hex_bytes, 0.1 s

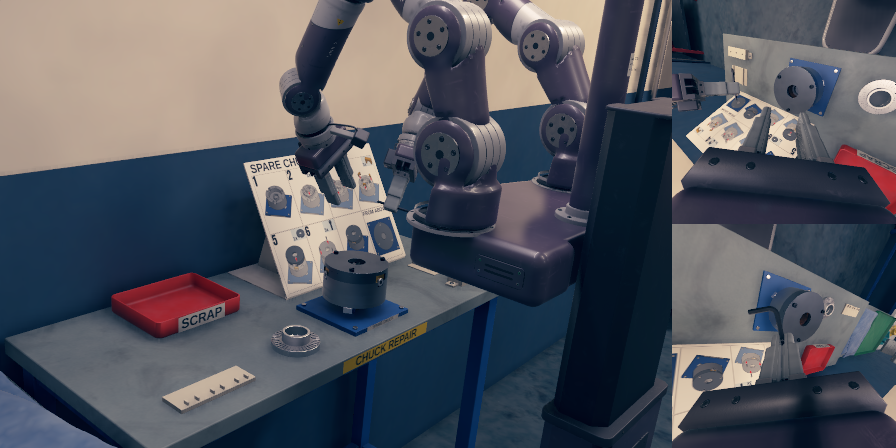R 147 412 1448, -28 85 -44, -16 -49 -85, 5. L 33 343 1287, 36 84 41, -56 55 -62, 37. Base. Camera 616, 2 30 95, 100 -7 0

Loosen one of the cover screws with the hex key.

7C48A08547A37C08BDFFF8267CE84D85180180DA6F800800800
